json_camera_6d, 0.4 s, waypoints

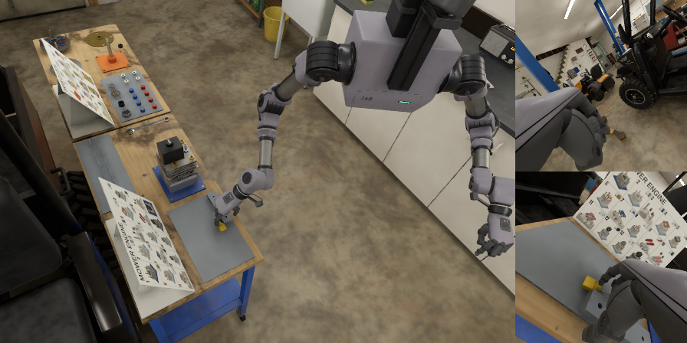R -129 185 1418, -15 56 82, -86 34 -39, 48, tips 15 3 125, 24 90 126, 5 43 74, -11 40 66, -27 38 59. L 728 266 1164, -24 82 53, 10 -52 85, 0, tips 21 -44 80, 20 -47 125, 5 -44 74, -11 -40 66, -27 -37 60. Base. Camera 1256, 9 -61 -78
{"right": {"position": [-0.129, 0.185, 1.418], "rotation": [0.492, 0.759, -0.426, -0.857, 0.337, -0.390], "gripper": 0.048, "thumb": [0.015, 0.003, 0.125], "index": [0.024, 0.090, 0.126], "middle": [0.005, 0.043, 0.074], "ring": [-0.011, 0.040, 0.066], "little": [-0.027, 0.038, 0.059]}, "left": {"position": [0.728, 0.266, 1.164], "rotation": [-0.967, -0.251, -0.045, 0.095, -0.519, 0.849], "gripper": 0.000, "thumb": [0.021, -0.044, 0.080], "index": [0.020, -0.047, 0.125], "middle": [0.005, -0.044, 0.074], "ring": [-0.011, -0.040, 0.066], "little": [-0.027, -0.037, 0.060]}, "base": [0.000, 0.000, 0.000]}

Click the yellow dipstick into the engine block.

{"right": {"position": [-0.126, 0.188, 1.416], "rotation": [0.492, 0.759, -0.426, -0.857, 0.337, -0.390], "gripper": 0.048, "thumb": [0.015, 0.004, 0.124], "index": [0.025, 0.090, 0.126], "middle": [0.005, 0.043, 0.075], "ring": [-0.011, 0.040, 0.066], "little": [-0.027, 0.037, 0.060]}, "left": {"position": [0.728, 0.266, 1.164], "rotation": [-0.967, -0.251, -0.045, 0.096, -0.519, 0.849], "gripper": 0.000, "thumb": [0.021, -0.045, 0.081], "index": [0.021, -0.047, 0.125], "middle": [0.005, -0.044, 0.074], "ring": [-0.011, -0.040, 0.066], "little": [-0.027, -0.037, 0.060]}, "base": [0.000, 0.000, 0.000]}
